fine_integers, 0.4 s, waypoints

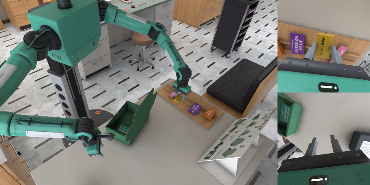R 515 -417 173, 9 17 -98, 56 -83 -9, 40. L 710 192 80, 2 6 -100, -95 30 -1, 44. Base. Camera 893 -757 1014, -33 64 -69, 88 47 1
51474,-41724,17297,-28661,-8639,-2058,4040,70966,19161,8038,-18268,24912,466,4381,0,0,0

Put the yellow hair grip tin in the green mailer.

51418,-41708,17326,-28677,-8643,-2062,4040,57149,14086,11701,-23926,20451,-25,3392,3,13,-2
